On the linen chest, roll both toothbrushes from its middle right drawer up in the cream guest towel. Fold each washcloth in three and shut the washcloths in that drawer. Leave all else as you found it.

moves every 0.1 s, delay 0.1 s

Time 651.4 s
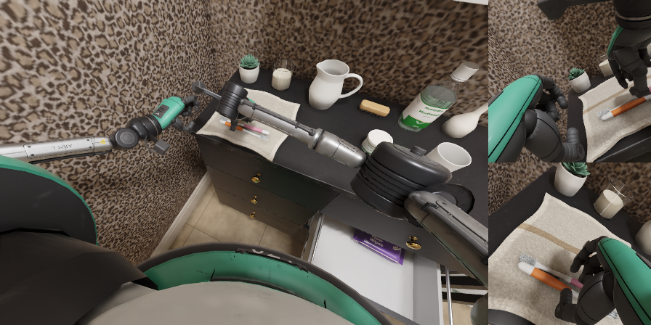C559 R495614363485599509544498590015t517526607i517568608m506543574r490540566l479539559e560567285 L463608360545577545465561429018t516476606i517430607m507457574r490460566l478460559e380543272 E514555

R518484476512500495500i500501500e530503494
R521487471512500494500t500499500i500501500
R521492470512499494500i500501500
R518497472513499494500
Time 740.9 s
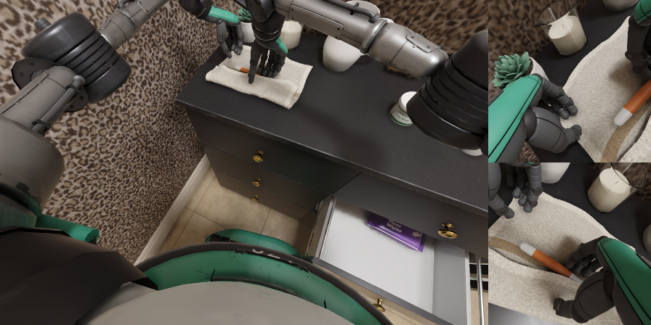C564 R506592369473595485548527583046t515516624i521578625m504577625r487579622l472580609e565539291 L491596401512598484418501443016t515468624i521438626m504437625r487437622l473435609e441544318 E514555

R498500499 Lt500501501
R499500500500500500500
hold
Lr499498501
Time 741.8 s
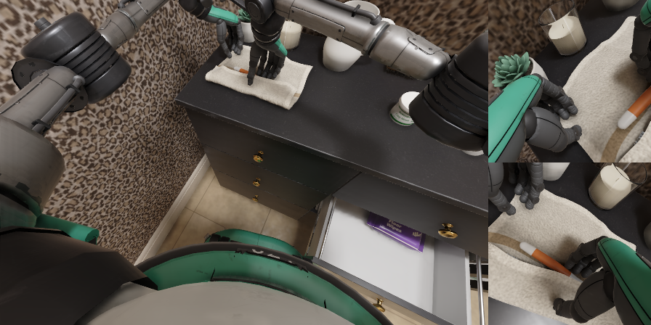C564 R506592368473595484548528583046t515516624i521578625m504577625r487579622l472580609e566540291 L491596401512598484418501443016t515468624i521438626m504438625r487437622l473435609e441544318 E514555

Lr500499500
R500501501 Lm500495503
Lm500495502
hold
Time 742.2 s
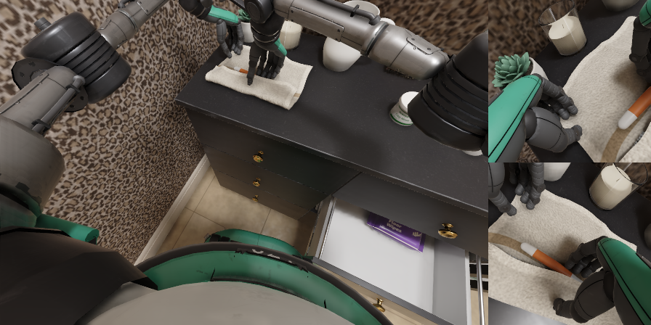C564 R505592368473595484548528583046t515516624i521578625m504577625r487578622l472580609e565540291 L491596401513598484418501443016t515469624i521438626m504438625r487437622l473435609e441544318 E514555

R499500500 L499505499m500495502
R499500499499499500500m500501500 L499503499
R498500497
R498500495498499501500t500499500l500501500
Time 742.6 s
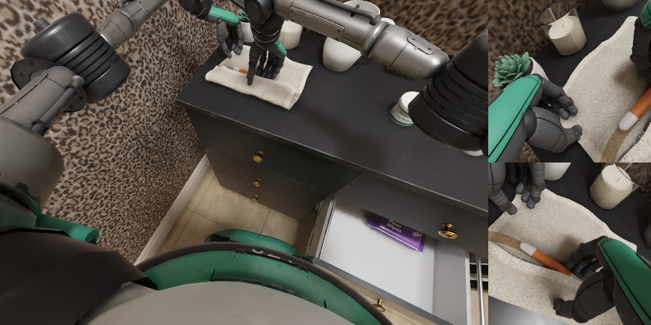C564 R505592367473595483548528583047t515516624i521578625m504578625r487578622l472580609e565540291 L491596401512598483418501443016t515469624i521438626m504437625r487437622l473435609e441544317 E514555

R497500494497498502500
R496499493497498502500i500501500r500501500
R496499493497498501500 Lr501500500
R496500492497498501500m500501500e502497500 Lm500496502
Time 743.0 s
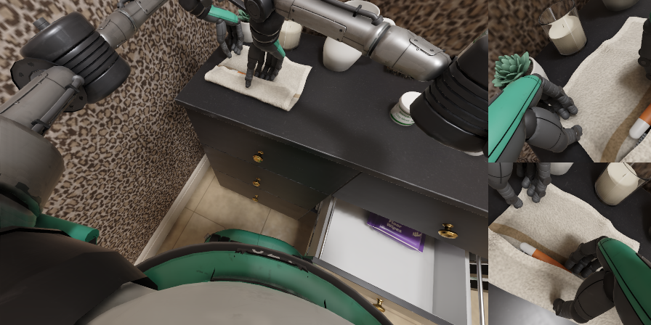C564 R504591364471594480545532583048t515515624i521578625m504578625r487579622l472581609e566540291 L491596401512598483418501443016t515469624i521438626m504437625r487436622l473435609e440544317 E514555

R496500492497497502500 Lr500501500
R496499493497497502500
R497500493497498502500
R496500493497498501500t500499500
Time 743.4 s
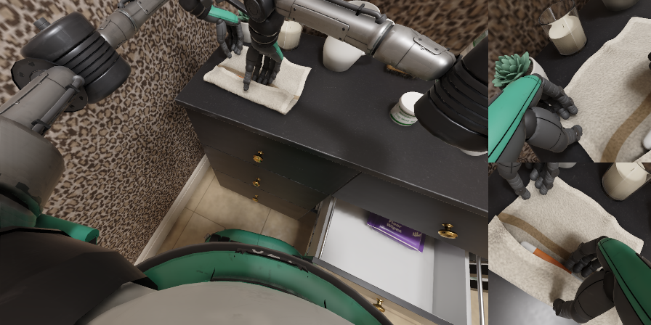C564 R502591361470592475541536584049t515515624i521579625m504580625r487579622l472581609e567540291 L491596401512598483418501443016t515469624i521438626m504437626r488437622l473435609e441544317 E514555

R497500495498499501500l500501500
R498500497498499501500 Lm499497502
R499500498
Lt499500500
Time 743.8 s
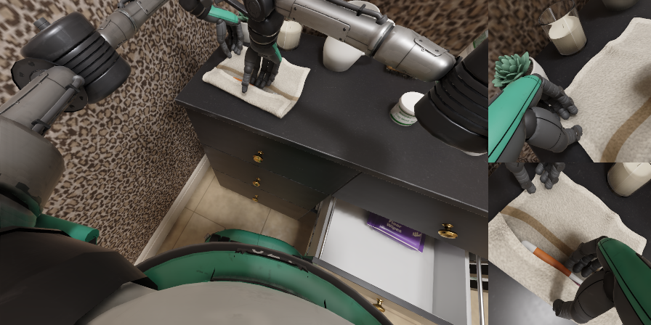C564 R501591359469591472539539583050t515515624i521579625m504580625r487579622l472582609e568540290 L491596401512598483418501443016t515469624i521438626m504437626r488437622l473435609e441544317 E514555

hold
hold
hold
R500501500501500499500t500499500i500501500r500501500l500501500 Lm500497501
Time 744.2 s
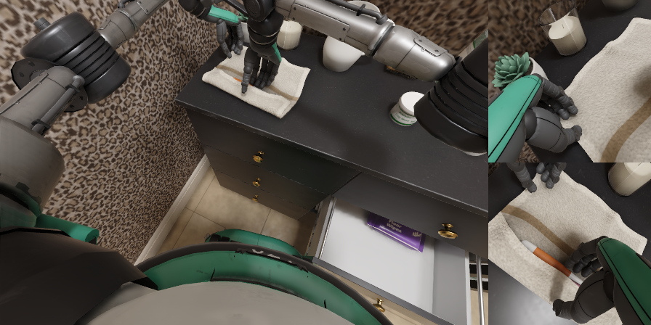C564 R501591358469591471539539583050t515515624i521579625m504580625r487579622l472582609e567540290 L491596401512598483418501443016t515469624i521438626m504438626r488437622l473435609e441544317 E514555

R499501498503500499500t500497500i500503500m500502500r500503500l500503500
R498501496505501498500t500496500i500504500m500503501r500504500
R497501495506501497500t500498500i500502500r500503500
R497501495507501496500t501495500i500504500m500506500r500505500l501504500
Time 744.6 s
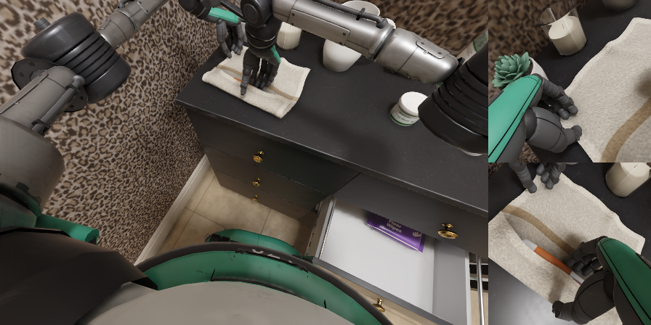C564 R500591358471593477540534585055t514512624i521582625m504582626r487582622l472585609e569540290 L491596401512598483418501443016t515469624i521438626m504438625r488437622l473435609e441544317 E514555

R497502495508501496500t501498500i500502500m500504500r500502500l501502500 Lt501500500m500497501
R497502496508501496500t500494500i500506500m500508499r500505500l501503500
R497502497508502496500t500498500i500502500m500505500r500502500l500501500
R498503497508502495500t500497500i500503500m500506500r500503500
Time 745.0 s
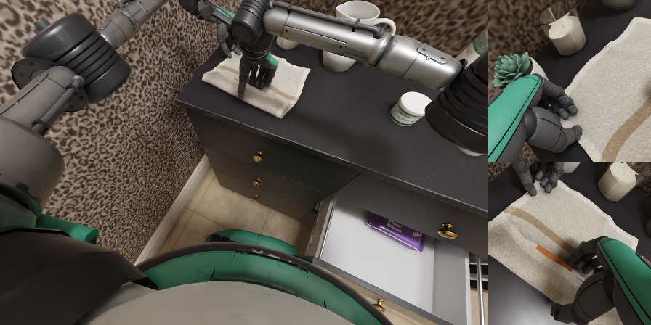C564 R499592356476596488544521587065t515507624i521587625m504588625r487587622l473589609e571540290 L491596401512598483418501443016t515469624i521438626m504437625r488437622l473435609e441544317 E514555

R498503498509501495500l500502499
R499504499509501495500
R499504499508501496500m501500500l500501500
R499504499507501496500m500499500e498497500
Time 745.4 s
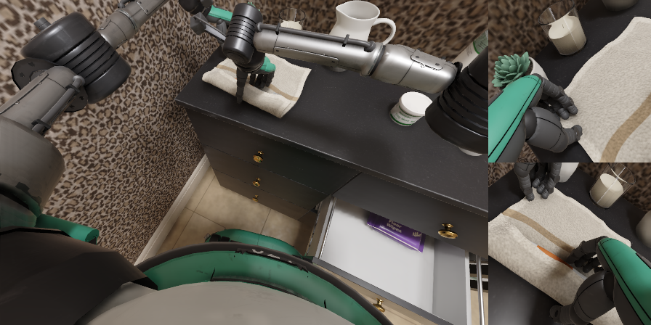C564 R499593356483599501547507588069t515506624i521588625m504592625r487589622l473591608e571540290 L491596401512598483418501443016t515469624i521438626m504437625r488437622l473435609e441544317 E514555

R499503499506501497500m500498500 Lt499500500m500498502
R499502500505501497500m500498500
R499503500504501498500t500502500i500498500m500498500r500498500l500499500
Rm500499500r500495500l500495500
